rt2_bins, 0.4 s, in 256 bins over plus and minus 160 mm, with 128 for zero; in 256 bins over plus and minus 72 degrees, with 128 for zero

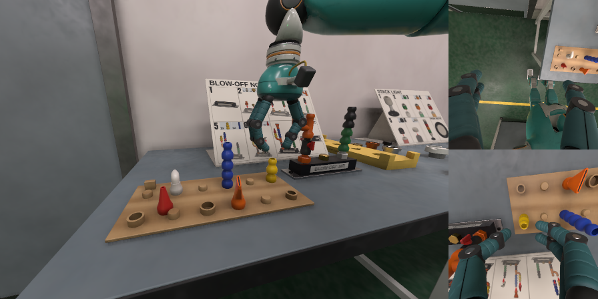R 461 -215 95, 0 0 -100, 7 100 0, 39, tips 0 -28 145, 12 28 147, -12 28 147. L 464 245 338, 0 0 -100, 0 -100 0, 126, tips 0 75 145, 12 -74 147, -12 -74 147. Base. Head -16 15. Camera 189 -25 163, 93 -26 -26, -27 -96 0

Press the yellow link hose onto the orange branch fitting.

0 128 128 120 128 128 128 176 128 128 128 128 128 128 128 128 128 128 128 128 128 128 128 0 128 128 128 128 128 128 128 128 128 128 128 128 128 128
